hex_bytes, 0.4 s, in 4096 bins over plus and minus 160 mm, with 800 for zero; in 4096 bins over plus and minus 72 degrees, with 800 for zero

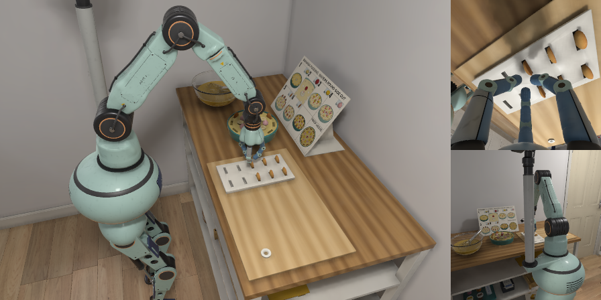R 97 842 981, 1 100 1, 72 0 -70, 17, tips 0 -16 146, 15 9 147, -14 8 146. Base. Camera 921, 0 63 77, 100 0 0

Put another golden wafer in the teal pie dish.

8267FC843800800800D7D8007CF80582781B8007DB81A801800800800
